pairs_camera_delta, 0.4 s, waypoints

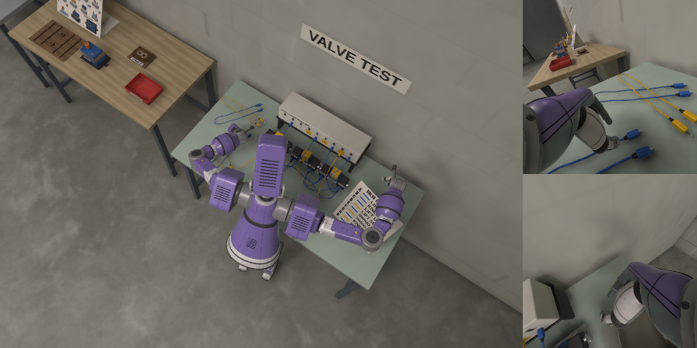R 638 27 2057, -42 -11 90, 89 12 43, 14, tips 15 27 124, 15 68 125, 7 43 74, -10 40 66. L -136 -257 2452, 21 17 96, 71 65 -27, 14, tips 15 -27 124, 15 -67 125, 6 -44 74, -10 -40 66. Base. Camera 2198, 2 -41 -91

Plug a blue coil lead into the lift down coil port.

R: position x=+0 y=+0 z=+0 thumb thumb_x=+0 thumb_y=+0 thumb_z=+0 index index_x=+0 index_y=+0 index_z=+0 middle middle_x=+0 middle_y=+0 middle_z=+0 ring ring_x=+0 ring_y=+0 ring_z=-1 | L: position x=+10 y=-6 z=+15 rotation rx=+0.2 ry=+0.0 rz=-0.1 grip=-8 thumb thumb_x=+0 thumb_y=-4 thumb_z=-1 index index_x=+0 index_y=+4 index_z=+0 middle middle_x=+0 middle_y=+0 middle_z=+0 ring ring_x=+0 ring_y=+0 ring_z=+0 | base forward=+0 left=+0 turn_left=+0.0
